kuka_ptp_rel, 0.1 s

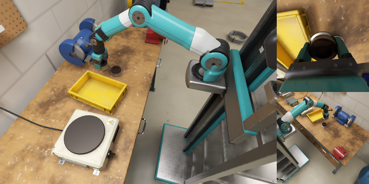R joints 6 63 68 0 43 0, 832 -167 997, 10 -1 -100, -12 -99 0, 69. Torso joints 834. Camera 416 463 1644, 16 -58 -80, -97 -25 -1

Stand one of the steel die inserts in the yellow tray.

PTP_REL {A1 -2.25, A2 -0.03, A3 0.15, A4 0.01, A5 -0.10, A6 -0.03}
GRIP(59.3)
